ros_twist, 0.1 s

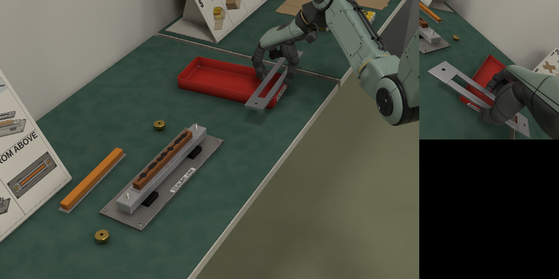R 626 -139 912, 0 0 -100, 93 37 0, 42, tips 20 24 149, 31 86 150, 8 86 150, -14 51 67. Camera -263 871 1737, 60 -52 -61, -68 -74 -4

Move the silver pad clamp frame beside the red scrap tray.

twist: {linear: {x: 0.007, y: 0.002, z: -0.027}, angular: {x: 0.00, y: 0.00, z: 0.00}}
gripper: {position: 0.028}
thumb: {thumb_x: 0.000, thumb_y: 0.000, thumb_z: 0.000}
index: {index_x: 0.000, index_y: 0.000, index_z: 0.000}
middle: {middle_x: 0.000, middle_y: 0.000, middle_z: 0.000}
ring: {ring_x: 0.000, ring_y: 0.000, ring_z: 0.000}
